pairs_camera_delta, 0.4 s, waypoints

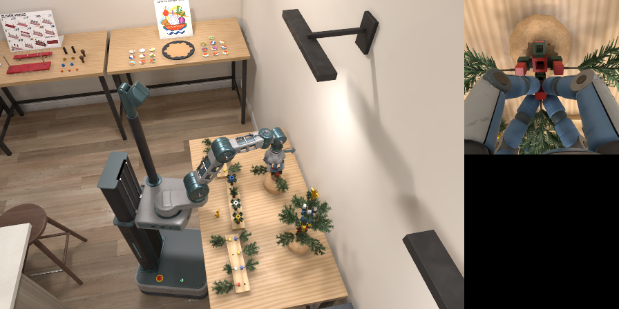R 229 76 1853, 1 63 77, -59 63 -51, 12, tips 0 -16 157, 15 0 157, 0 15 157, -17 0 157. Base. Camera 1665, -1 -63 -77

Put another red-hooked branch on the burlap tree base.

position x=-2 y=+5 z=+5 grip=-12 thumb thumb_x=+0 thumb_y=+10 thumb_z=-5 index index_x=-14 index_y=-1 index_z=-7 middle middle_x=-2 middle_y=-16 middle_z=-9 ring ring_x=+16 ring_y=-1 ring_z=-8 | base forward=+0 left=+0 turn_left=+0.0
